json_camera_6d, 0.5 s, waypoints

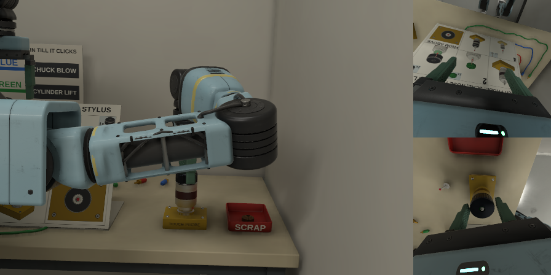R -46 86 998, -3 98 18, 28 18 -94, 58. L -447 -98 942, -4 98 18, -100 -4 0, 110. Base. Camera 1289, 4 -98 -18
{"right": {"position": [-0.046, 0.086, 0.998], "rotation": [0.960, -0.021, 0.279, 0.278, 0.180, -0.944], "gripper": 0.058}, "left": {"position": [-0.447, -0.098, 0.942], "rotation": [-0.004, 0.184, -0.983, -0.999, -0.036, -0.003], "gripper": 0.110}, "base": [0.000, 0.000, 0.000]}

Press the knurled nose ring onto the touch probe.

{"right": {"position": [-0.046, 0.086, 0.998], "rotation": [0.868, -0.064, 0.493, 0.496, 0.171, -0.851], "gripper": 0.041}, "left": {"position": [-0.447, -0.098, 0.942], "rotation": [-0.004, 0.184, -0.983, -0.999, -0.036, -0.003], "gripper": 0.110}, "base": [0.000, 0.000, 0.000]}
